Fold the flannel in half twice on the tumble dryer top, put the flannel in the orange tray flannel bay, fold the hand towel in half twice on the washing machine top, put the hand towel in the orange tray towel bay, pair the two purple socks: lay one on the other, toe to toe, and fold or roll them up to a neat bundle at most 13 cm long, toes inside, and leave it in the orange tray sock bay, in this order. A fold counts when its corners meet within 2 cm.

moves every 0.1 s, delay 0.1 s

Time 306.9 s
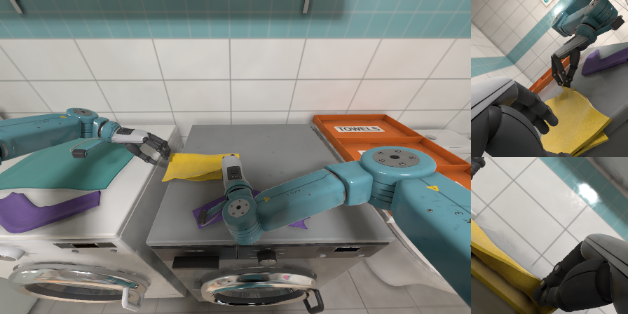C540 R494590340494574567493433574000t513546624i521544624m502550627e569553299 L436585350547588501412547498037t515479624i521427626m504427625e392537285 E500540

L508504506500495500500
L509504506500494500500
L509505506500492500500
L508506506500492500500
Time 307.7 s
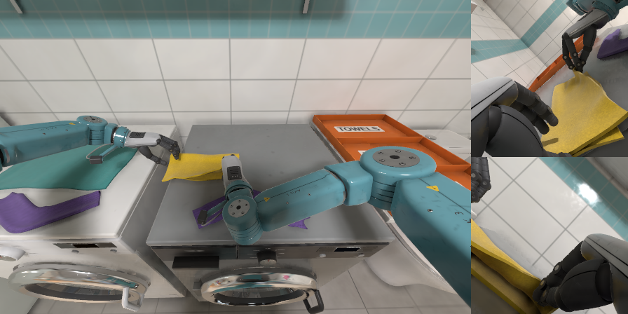C540 R494590340494574567493433574000t513546624i521544624m502550627e569553299 L442590355546588508413547484037t515479624i521427626m504427625e391538284 E500540

L501508508
L500504510
L501502511
L501501509
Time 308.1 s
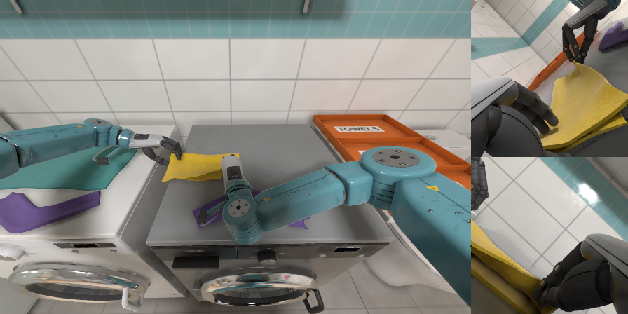C540 R494590340494574567493433574000t513546624i521544624m502550627e569553299 L442593358546588509413547484037t515479624i521427626m504427625e394541287 E500540

L500500507
L500500505
L500500503
hold
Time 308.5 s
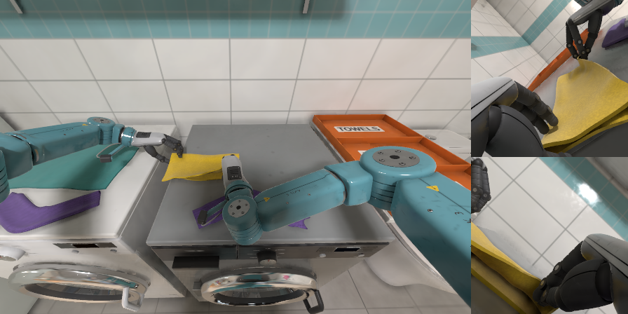C540 R494590340494574567493433574000t513546624i521544624m502550627e569553299 L442593361546588509413547484037t515479624i521427626m504427625e397542289 E500540

hold
L498498503500501498500
L497495506500502496500
L497494508500502495500
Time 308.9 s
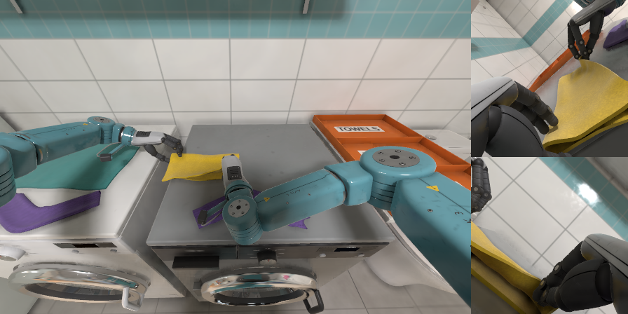C540 R494590340494574567493433574000t513546624i521544624m502550627e569553299 L441592362549587508414549485037t515479624i521427626m504427625e400544290 E500540

L498494507500502496500
L499496503
L500499501500500499500
L499499500
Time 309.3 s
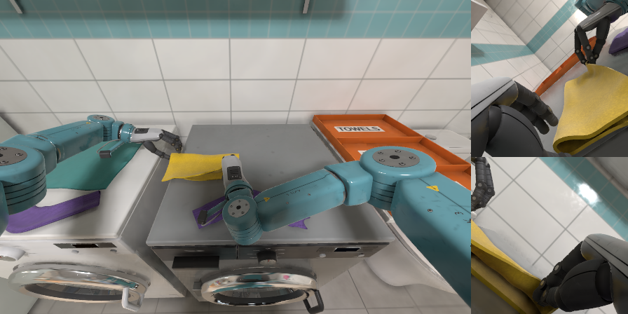C540 R494590340494574567493433574000t513546624i521544624m502550627e569553299 L441590364552585507416553487037t515479624i521427626m504427625e405547293 E500540

hold
hold
hold
L500500499501498498500
L500500497502496495500
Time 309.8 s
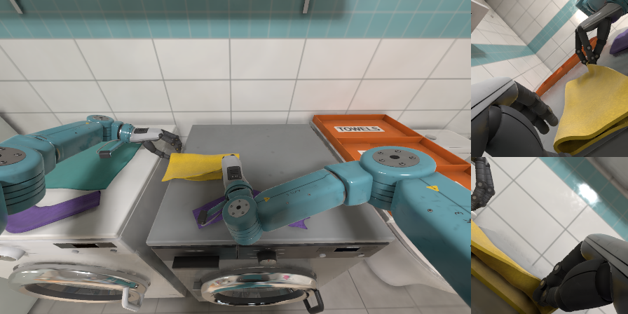C540 R494590340494574567493433574000t513546624i521544624m502550627e569553299 L441590364552585508416553486037t515479624i521427626m504427625e403547292 E500540

L499499495503492492500
L500499495503490490500
L502499496502491491500e478500483
L504500497502493493500
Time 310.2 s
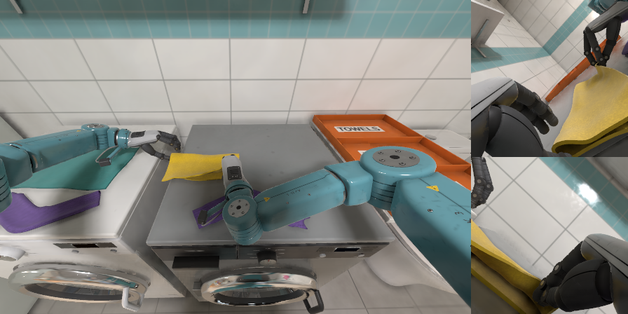C540 R494590340493574567493433574000t513546624i521544624m502550627e569553299 L441589362561578517425563479037t515479624i521427626m504427625e392546285 E500540

L506499499501496496500
L507500501
L507500502
L505501501
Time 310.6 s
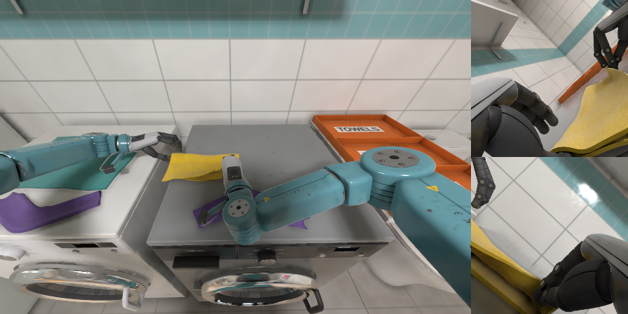C540 R494590340494574567493433574000t513546624i521544624m502550627e569553299 L444589362563574521429567477037t515479624i521427626m504427625e391547284 E500540

hold
hold
hold
Lt500494500i500506500m500505500
L499500499
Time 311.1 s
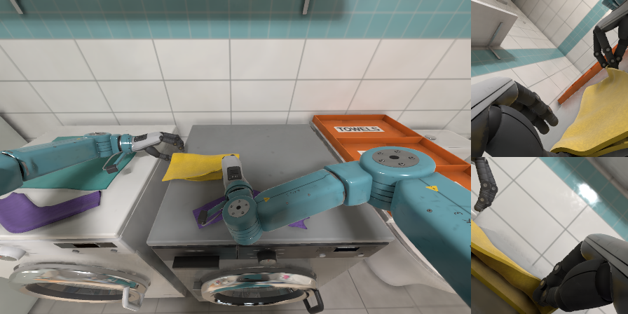C540 R494590340494574567493433574000t513546624i521544624m502550627e569553299 L445589363563574521429567477035t515479625i521428626m504428625e391547284 E500540

L498500498i500506500m500505500
L497500498500499500500t500495500i500506500m500505500
L497500498t500496500i500506500m500505500
L497500498t500495500i500507500m500505500
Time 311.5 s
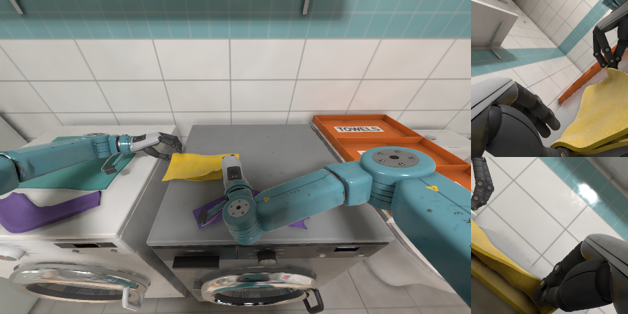C540 R494590340494574567493433574000t513546624i521544624m502550627e569553299 L444589362563574522430567476021t515472625i521436626m504435625e389547283 E500540

Lt500495500i500507500m500505500
Lt500495500i500507500m500505500
Lt500495500i500507500m500505500
Lt500495500i500507499m500505500
